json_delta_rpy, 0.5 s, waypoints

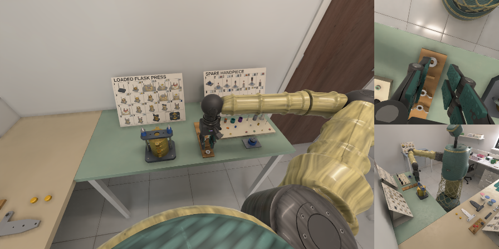R 450 -383 874, -1 0 -100, 43 90 0, 32. Base. Head -33 44. Camera 118 -46 1450, 60 -40 -70, -55 -83 0

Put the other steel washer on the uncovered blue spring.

{"arm": {"position": {"x": -6.4, "y": -10.1, "z": -44.7}, "rotation": {"roll": -0.2, "pitch": -0.4, "yaw": 0.0}}, "head": {"pan": 0.1, "tilt": 0.0}}
